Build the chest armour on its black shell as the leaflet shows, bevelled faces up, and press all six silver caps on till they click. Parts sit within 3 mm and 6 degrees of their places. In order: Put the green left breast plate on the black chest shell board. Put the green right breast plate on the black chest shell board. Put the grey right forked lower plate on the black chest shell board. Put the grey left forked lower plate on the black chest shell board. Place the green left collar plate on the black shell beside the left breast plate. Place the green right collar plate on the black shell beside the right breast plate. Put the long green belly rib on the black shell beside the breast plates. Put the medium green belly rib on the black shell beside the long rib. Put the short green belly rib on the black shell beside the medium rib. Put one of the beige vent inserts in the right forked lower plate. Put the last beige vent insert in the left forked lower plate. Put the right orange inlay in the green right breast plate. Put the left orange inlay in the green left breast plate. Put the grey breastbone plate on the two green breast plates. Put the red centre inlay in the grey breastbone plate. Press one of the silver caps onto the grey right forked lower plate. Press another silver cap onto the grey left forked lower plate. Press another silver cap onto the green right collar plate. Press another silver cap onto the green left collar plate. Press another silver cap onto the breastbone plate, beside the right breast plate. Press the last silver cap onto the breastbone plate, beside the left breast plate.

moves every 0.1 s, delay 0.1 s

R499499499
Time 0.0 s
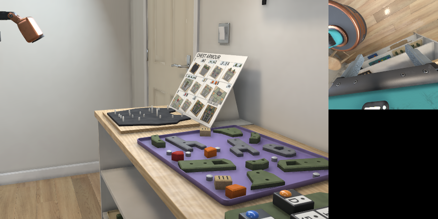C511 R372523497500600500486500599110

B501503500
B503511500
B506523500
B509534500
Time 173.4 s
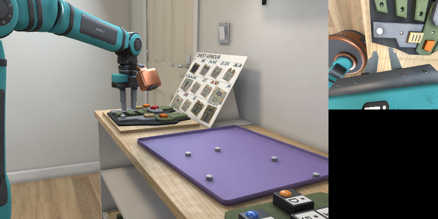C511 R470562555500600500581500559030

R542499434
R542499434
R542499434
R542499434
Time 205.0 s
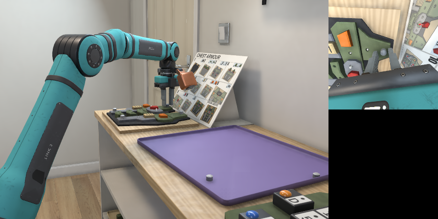C511 R502570625500600500581500558027

R503473472
R506479450
R508488433500500500503
R510495422
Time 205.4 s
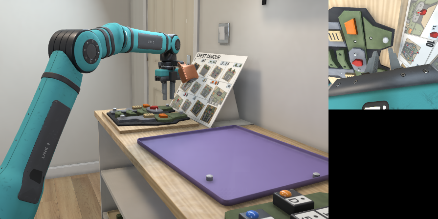C511 R504562614500600500581500558027

R510498419500500500496
R510499418
R509498417
R510498418
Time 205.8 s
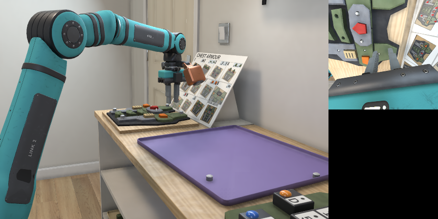C511 R508562586500600501581500558026

R510498418
R510498418
R510498418
R510498417
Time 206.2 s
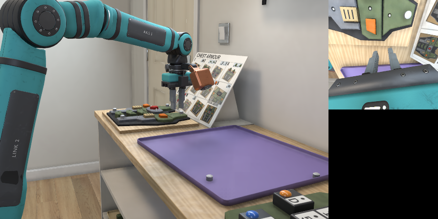C511 R511562557500600501581500558026

R510499418
R510499418
R510498418
R510498417
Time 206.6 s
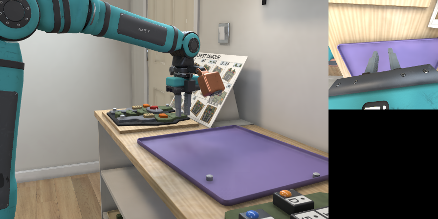C511 R515562528500600501581500558026

R510498417
R510498418499499499500
R511498418
R511499418
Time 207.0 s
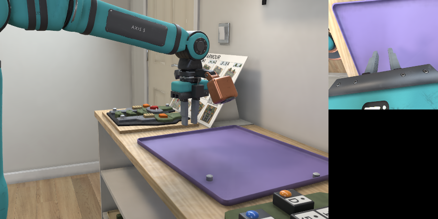C511 R519562500500600501581500559026

R511498417
R511499417
R511499418
R510502422
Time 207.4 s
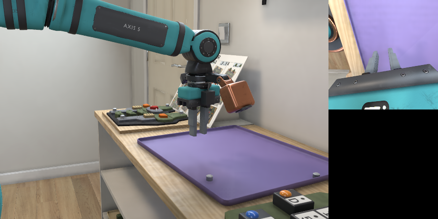C511 R523562471500600501581499559026

R509506429
R507514443
R506521459
R503522477
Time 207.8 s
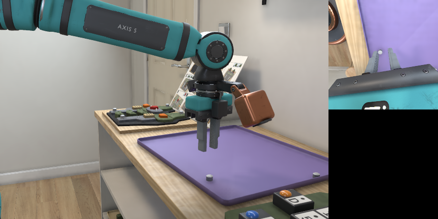C511 R526566447500600501581499559026

R502518490
R500510497499500500500
hold
hold
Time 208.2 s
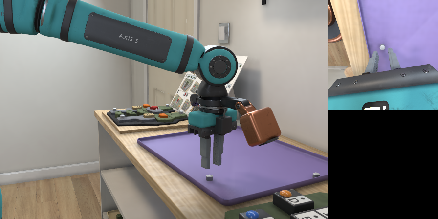C511 R526572443500600500581500559026

hold
R499499500
hold
R499500501
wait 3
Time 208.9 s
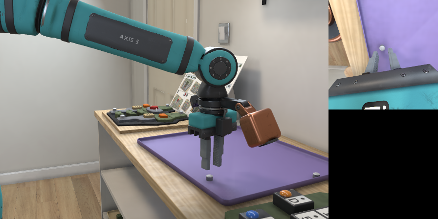C511 R526572444500600500581500559026

R497500499
R496502498
R496505498
R496509498
R497513499
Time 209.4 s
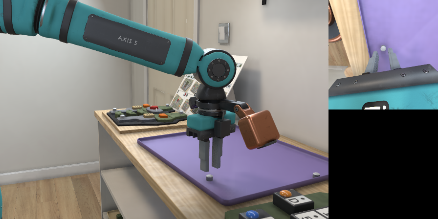C511 R525574443500600500581500559026

R498515499
R500513500
R500510500
R499506500
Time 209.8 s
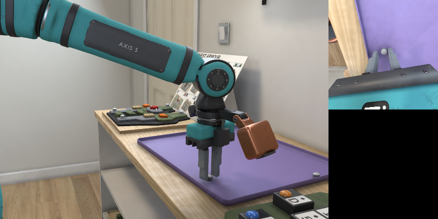C511 R525579443500600500581500559026

R499502500500500500481
R499500500
hold
hold
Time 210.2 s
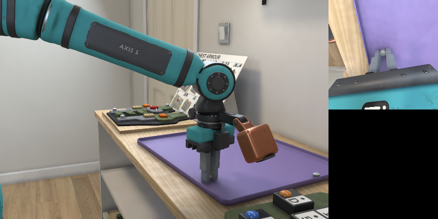C511 R525580443500600500581500559015

R499498500
R499490500
R499480501
R498465504
R496454511
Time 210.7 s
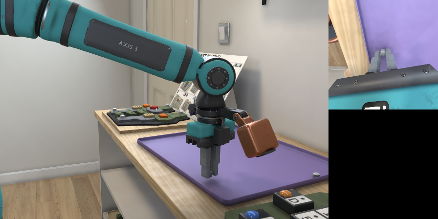C511 R525574443500600500581500559015

R492452530
R487459551
R483474568
R481487577
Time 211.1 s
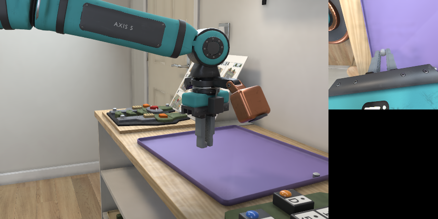C511 R522560458500600499581500559015

R480496580
R480499582
R480500582
R480500582
